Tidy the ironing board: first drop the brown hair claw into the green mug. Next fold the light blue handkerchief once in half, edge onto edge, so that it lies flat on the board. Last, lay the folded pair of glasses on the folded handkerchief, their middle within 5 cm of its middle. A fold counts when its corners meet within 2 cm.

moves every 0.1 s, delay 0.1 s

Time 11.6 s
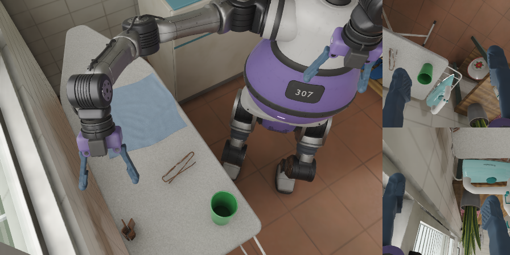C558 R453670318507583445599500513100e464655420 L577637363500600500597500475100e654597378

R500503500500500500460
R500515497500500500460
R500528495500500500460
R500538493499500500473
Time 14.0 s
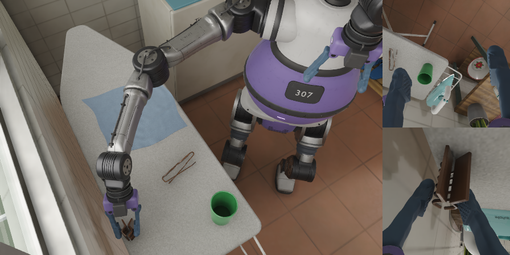C558 R454727304507583444599500513031e469677412 L577637363500600500597500475100e654598378

hold
R500499500
R500491500
R500481500
R502470501
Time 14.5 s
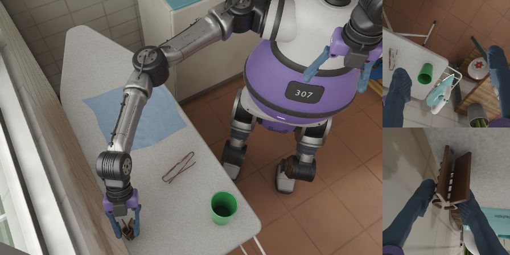C558 R454726304507583444599500513031e469677412 L577637363500600500597500475100e654598379

R505462501
R513458502
R523459504
R533467506
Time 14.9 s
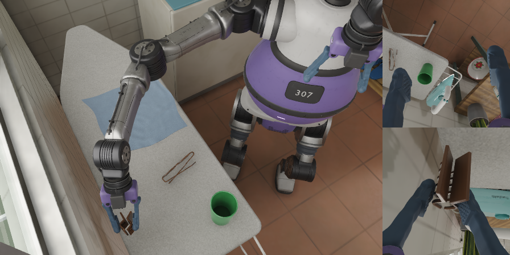C558 R457710304507583444599500513031e468671414 L577637363500600500597500475100e654598379

R541477508
R546487509e495491506
R549494508
R550498508
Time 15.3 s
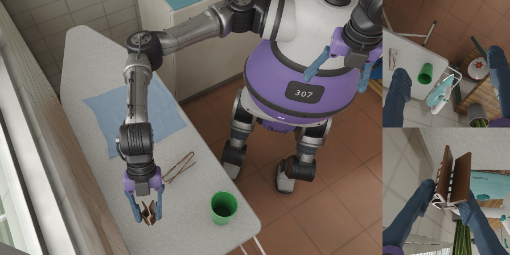C558 R475699308506583444599501512031e465666417 L577637363500600500597500475100e654598378

R550499509
R549499509
R549499509
R549499508e507494489
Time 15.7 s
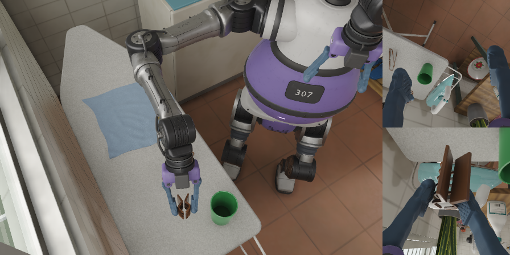C558 R494698311507583444599500512031e466665417 L577637363500600500597500475100e654598378

R547499508
R540500507
R530500506
R517500503
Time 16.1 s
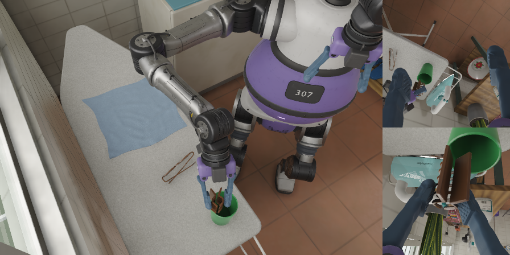C558 R515698315507583444599500512031e469664412 L577637363500600500597500475100e654598378

hold
hold
hold
R499504499506500497500
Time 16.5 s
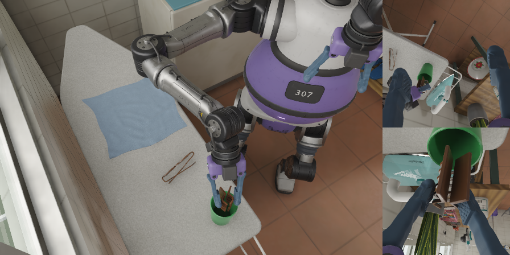C558 R521698316507583444599500513031e470664410 L577637363500600500597500475100e654598378

R498507499511501493500
R499508498513500492500
R498509498513500492500
R499510499512500492500
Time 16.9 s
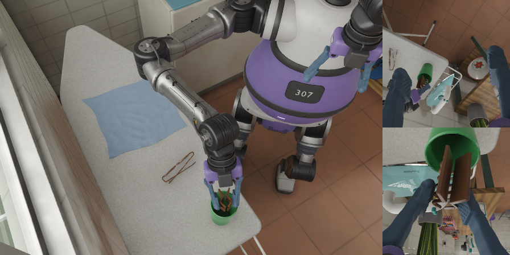C558 R521700315514589456599490512031e472664407 L577637363500600500597500475100e654598378

R499511499511500492500
R499513499507500495500
R499513499504500498500
R500508500
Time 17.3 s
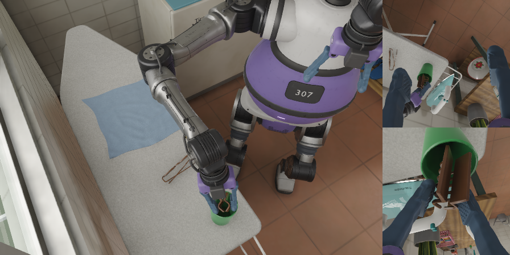C558 R520705315524592470597478509031e475667404 L577637363500600500597500475100e654598378

hold
R500500500
hold
R500500500500500500512
hold
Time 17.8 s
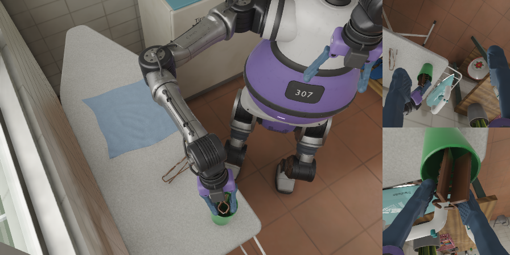C558 R520707315524593472597477509031e476668403 L577637363500600500597500475100e654598378

hold
hold
R499498501
R498487504
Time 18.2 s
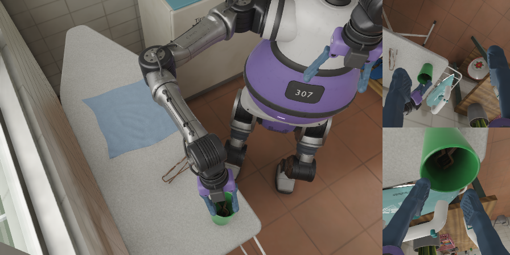C558 R520707315524593472597477509043e476668403 L577637363500600500597500475100e654598378

R496479511501501501500e495488506
R492489527503504502500e487490516
R487505541505505503500e479499527
R484514546506505503500e478503532
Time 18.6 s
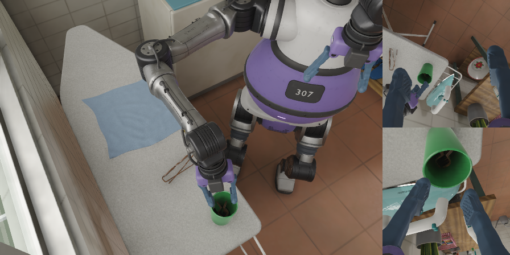C558 R518702321522594473598479506043e472664407 L577637363500600500597500475100e654597378

R484515547506506503500e479502533
R485515548506506503500e481502535
R485515548506505503500
R484515548506505503500
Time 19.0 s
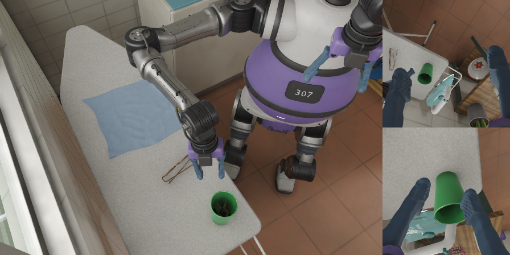C558 R512707339516596478598483497043e463665422 L577637363500600500597500475100e654598378

R484515548506506503500
R484515548507506503500
R484515548507505503500
R484515548506505503500
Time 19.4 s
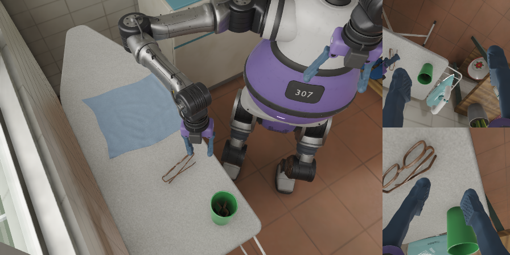C558 R505713360510598484598488487043e457667438 L577637363500600500597500475100e654598378

R484515548506506503500
R484514548506506503500
R485514547506505503500
R487516541506505502500
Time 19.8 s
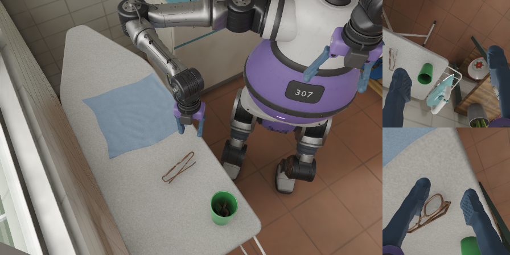C558 R497721384503600493597495477043e455667457 L577637363500600500597500475100e654598378

R489518533505504502500
R493519519503502502500
R498518509
R499511503
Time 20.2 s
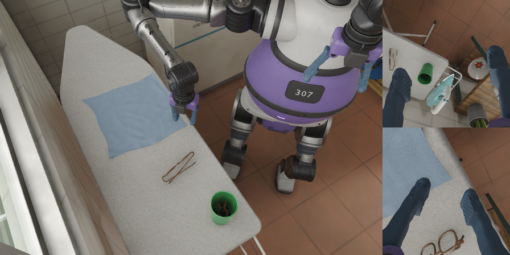C558 R493727398500600499596499471043e455667469 L577637363500600500597500475100e654598378

R500504500
hold
R500500500
R500501500500501500487
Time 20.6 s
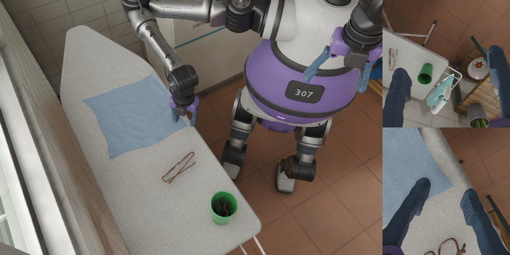C558 R493731399500600500596500471043e455667470 L577637363500600500597500475100e654598378

R499508500
R499515500
R500514500
R500510500
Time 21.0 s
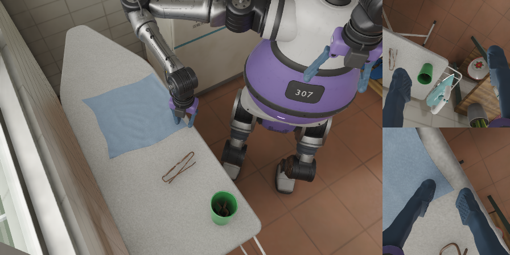C558 R493734400500600500595500470030e455668469 L577637363500600500597500475100e654598378

R500506500
hold
hold
R500505500500499499471
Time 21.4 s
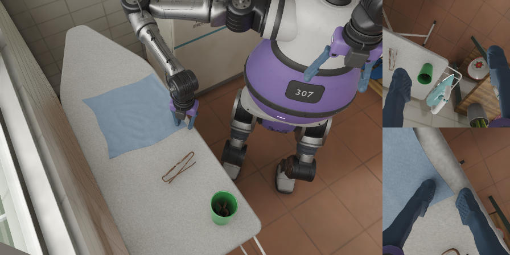C558 R493737399499600500595501470030e455668469 L577637363500600500597500475100e654598378

R500506500
R500506500500500499500
hold
hold
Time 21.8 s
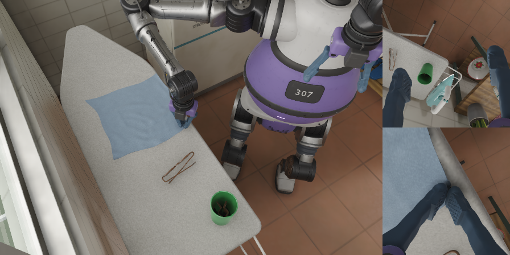C558 R492738400499600500596501471001e455668469 L577637363500600500597500475100e654598378

hold
R500498500
R499493500
R496489501
R494488502
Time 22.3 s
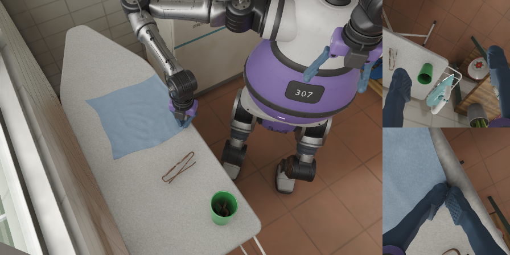C558 R492736399500600500596500471001e455668470 L577637363500600500597500475100e654598378

R495493502
hold
hold
hold
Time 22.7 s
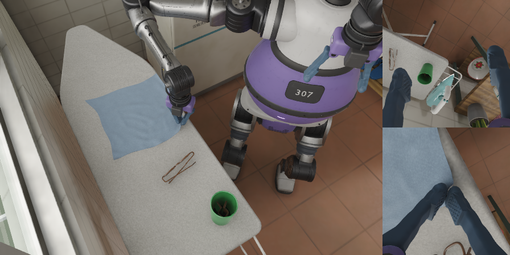C558 R490733400500600500596500471001e456667472 L577637363500600500597500475100e654598378

hold
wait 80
R487491500500496500500
R473482500500493500500
R463483501500492500500
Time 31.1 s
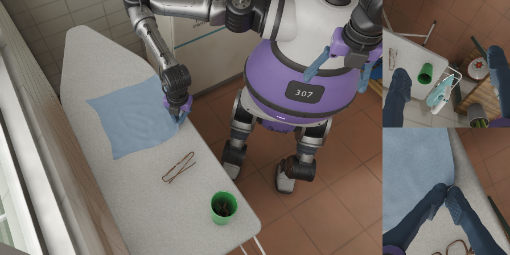C558 R486730400500600500597500475001e456666473 L577637363500600500597500475100e654598378

R459489503500492500500
R457494503500493500500
R456496504500493501500
R455498504500492501500
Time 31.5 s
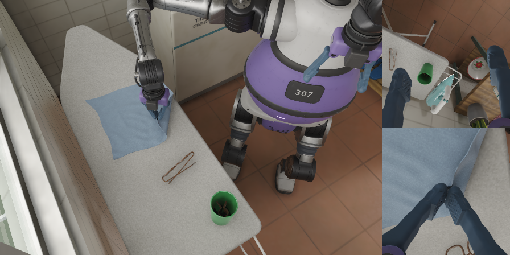C558 R468726401500600500599500486001e458664480 L577637363500600500597500475100e654598378

R456500504500492500500e500502504
R456502503500492500500e499503501
R456503503500493501500e499501499
R456504504500493501500e498500496
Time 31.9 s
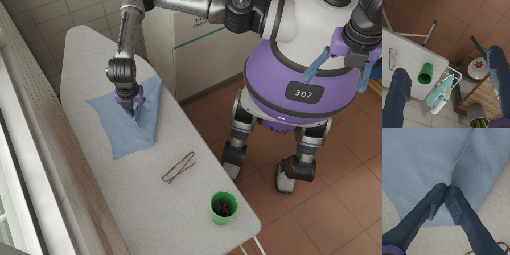C558 R448726403501600500600499498001e458665482 L577637363500600500597500475100e654598378

R457505503500492501500e498501494
R460506499500489501500
R465506494500487501500
R476505487500484501500
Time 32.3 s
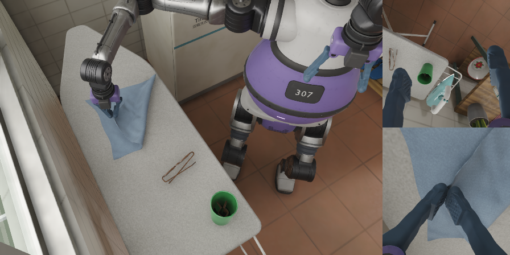C558 R429728404501600500599499513000e457665479 L577637363500600500597500475100e654598378

R486504482500482501500
R494503478500482501500
R499503477500481501500
R502503478500481501500
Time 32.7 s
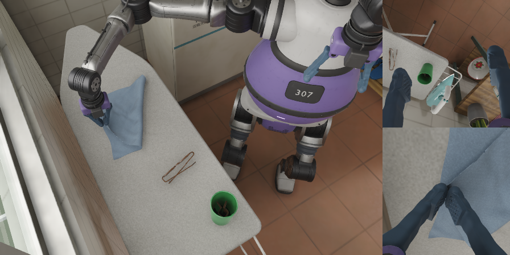C558 R424730396501600500592499539000e455667470 L577637363500600500597500475100e654598378

R504503478499482501500
R505502478499482500500
R506502478500482500500e499499482
R507502479500481501500
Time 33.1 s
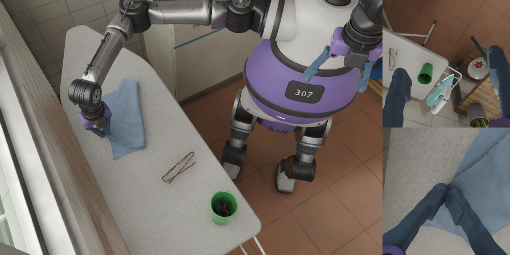C558 R426731386500600500577500563000e455668461 L577637363500600500597500475100e654598378

R508502479500482501500
R509504481500483500500
R509505482500483500500
R509505483500483500500
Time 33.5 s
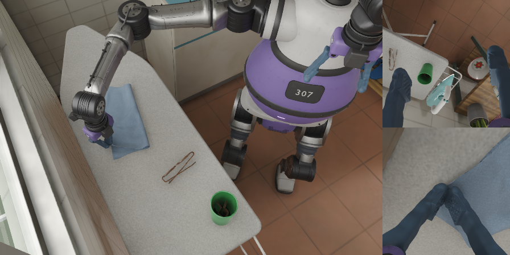C558 R429733377500600500557500582000e455669453 L577637363500600500597500475100e654598378

R510505483499484500500
R510506484499484500500
R509506485500485500500
R506503491500491500500
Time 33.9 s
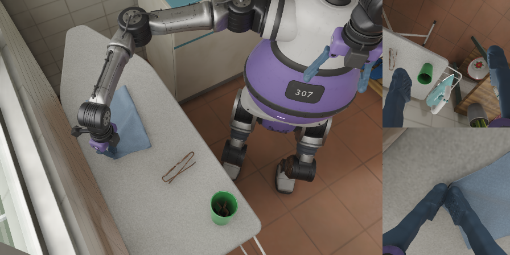C558 R433735370500600500537500593000e455670447 L577637363500600500597500475100e654598378

R502501497500497500500
R500500500
hold
R500500500500500500540
R500500500500500500540
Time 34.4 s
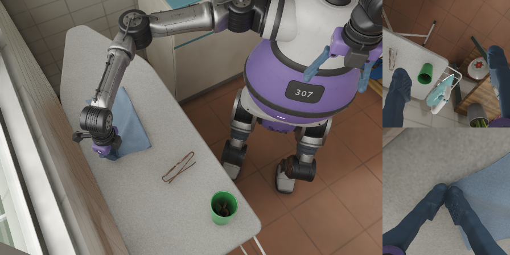C558 R435736368500600500529500596000e456671444 L577637363500600500597500475100e654598378

R500500500500500500540
R500500500500500500540
R500500500500500500540
R500500500500500500523
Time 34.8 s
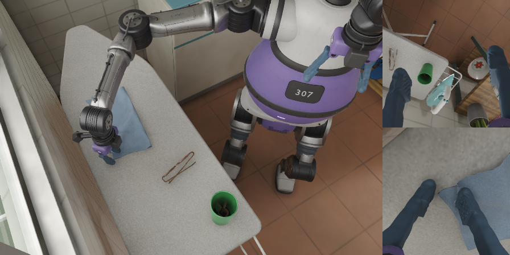C558 R435736368500600500529500596040e456671444 L577637363500600500597500475100e654598378

hold
hold
R500498500
R500491500
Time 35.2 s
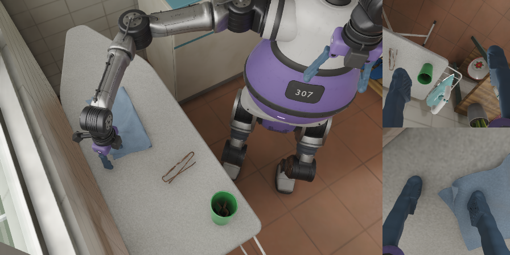C558 R435736368500600500529500596063e456671445 L577637363500600500597500475100e654598378

R500483500
R502473500500499500500
R506468499501497500500
R516476495502491500500e500491496
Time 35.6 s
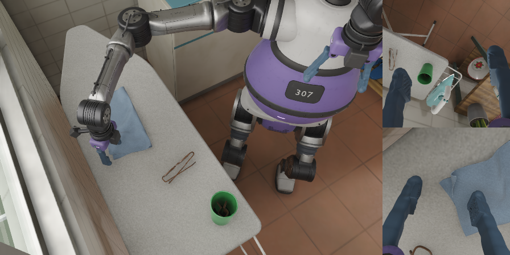C558 R435726368500600500528500596063e456669445 L577637363500600500597500475100e654598378

R527488492503485501500
R531495491503483501500
R531497491503482500500
R531497491503482500500
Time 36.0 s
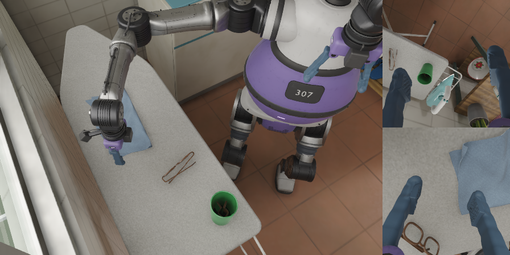C558 R447721365498600504506497600063e456666443 L577637363500600500597500475100e654598378

R531497491503483501500
R532497491503483501500
R531497492503483500500
R531497491503482500500e504497484
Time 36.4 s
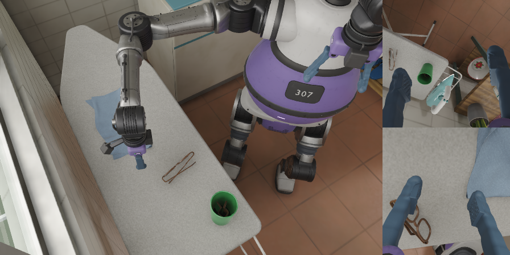C558 R461719361495600507479492597063e457666437 L577637363500600500597500475100e654598378

R531498491503482501500e505495482
R531497491503483501500
R531497491503483500500
R531497491503483500500
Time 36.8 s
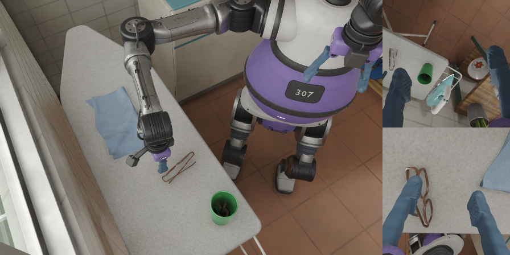C558 R475718356492599510454487588063e460665430 L577637363500600500597500475100e654598378

R530498492503483501500
R526503493503485501500
R521508494502488500500
R511507497
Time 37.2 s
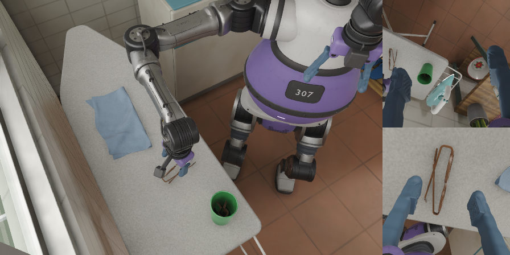C558 R487719353488598512434483573063e463665421 L577637363500600500597500475100e654598378

R503503499500498500500
hold
hold
R484501505499506499468
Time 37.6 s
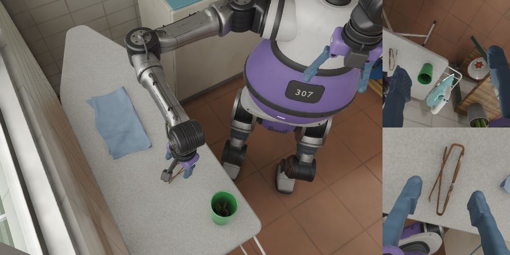C558 R489720352487598512431483570063e464666419 L577637363500600500597500475100e654598378

R468503510498511498500
R458505514497514498500e487500529
R453505515496515498500e488500531
R450505516496516498500e489500531
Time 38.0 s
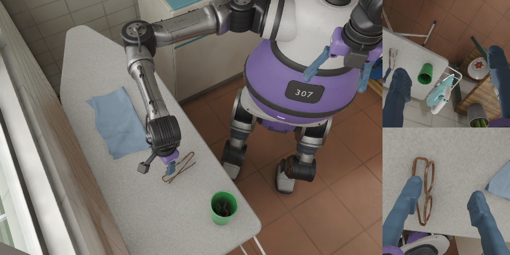C558 R474722357492599510444487582063e461666427 L577637363500600500597500475100e654598378

R450506516496517498500
R450506516496517499500
R451505516496516499500
R451506516496516499500
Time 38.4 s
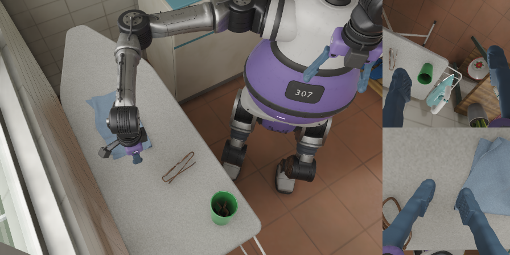C558 R452724364497600506466494594031e457667440 L577637363500600500597500475100e654598378

R453509515496515499500
R464516511497512499500
R476522507498508499500
R488522503499504500500
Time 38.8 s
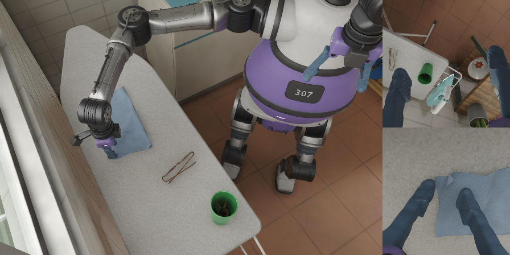C558 R434730370500600501486499599031e455669446 L577637363500600500597500475100e654598378

R496518501
R500511500
hold
R500500500
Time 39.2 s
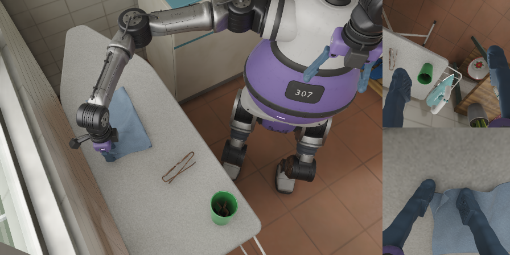C558 R432736371500600500488500599031e456671446 L577637363500600500597500475100e654598378

hold
R500500500499500500490
R500500500499501500490
R500500500500501500490
R500500500500500500490
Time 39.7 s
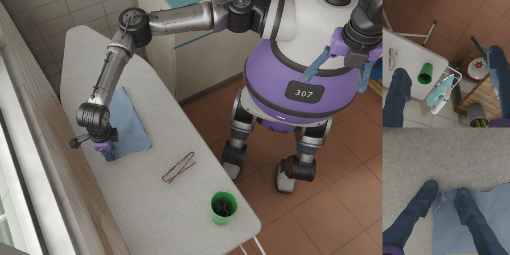C558 R432736371500600499489501599021e456671447 L577637363500600500597500475100e654598378

R500500500500499500490
R500500500500500500495
R500500500500500500495
hold
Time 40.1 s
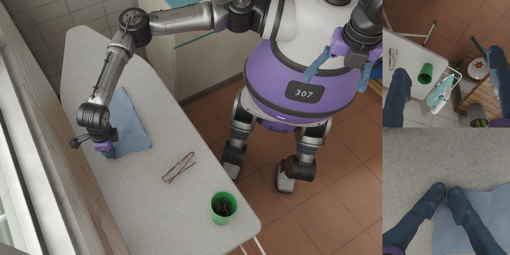C558 R432736371500600499489501599002e456671447 L577637363500600500597500475100e654598378

hold
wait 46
R500498500
R500495500501500501500
R501493498507500503500e502496487
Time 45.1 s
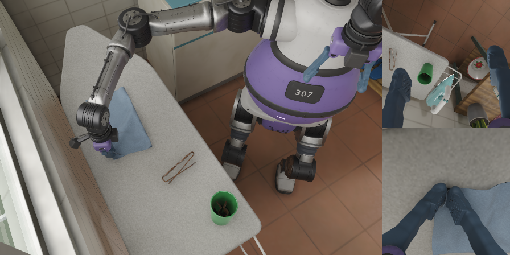C558 R432736371500600500489500599002e456671447 L577637363500600500597500475100e654598378

R503494496513500505500e505496474
R503496494516500506500e508497468
R503499495516500507500
R502500495516500507500
